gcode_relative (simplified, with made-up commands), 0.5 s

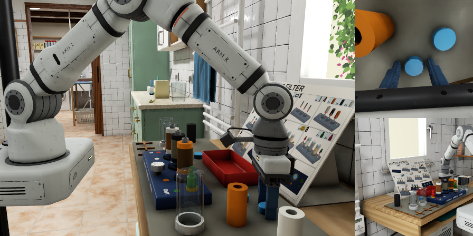R 632 -241 24, 0 0 -100, 10 100 0, 48. Base. Camera 421 -761 309, 4 98 -18, 100 -4 0

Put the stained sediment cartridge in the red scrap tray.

G91 G1 X-15.2 Y25.5 Z66.0 A0.0 B0.0 C9.7 S52.5
